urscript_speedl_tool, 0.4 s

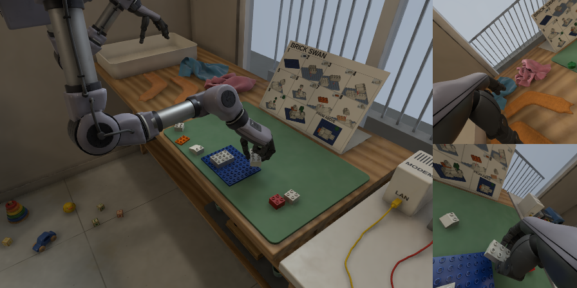R 115 549 678, 1 100 0, 100 -1 -4, 26, tips 15 25 124, 22 66 125, 5 66 125, -12 43 56, -28 40 51. L -269 369 1258, 0 100 0, -82 0 -58, 96, tips 15 12 123, 26 -105 124, 5 -106 125, -16 -106 122, -40 -102 103. Base. Camera 631, -1 60 80, 100 1 0

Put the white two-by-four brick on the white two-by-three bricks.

speedl(in_tool([-0.004, -0.062, 0.012, -0.01, 0.00, -0.70]), a=5) # right
rq_move(225) # right
set_thumb([0.000, 0.000, 0.000]) # right
set_index([0.000, 0.000, 0.000]) # right
set_middle([0.000, 0.000, 0.000]) # right
set_ring([0.000, 0.000, 0.000]) # right
set_little([0.000, 0.000, 0.000]) # right
speedl(in_tool([0.000, 0.000, 0.000, 0.00, 0.00, 0.00]), a=5) # left
rq_move(0) # left
set_thumb([0.000, 0.000, 0.000]) # left
set_index([0.000, 0.000, 0.000]) # left
set_middle([0.000, 0.000, 0.000]) # left
set_ring([0.000, 0.000, 0.000]) # left
set_little([0.000, 0.000, 0.000]) # left
set_base([0.000, 0.000, 0.000])
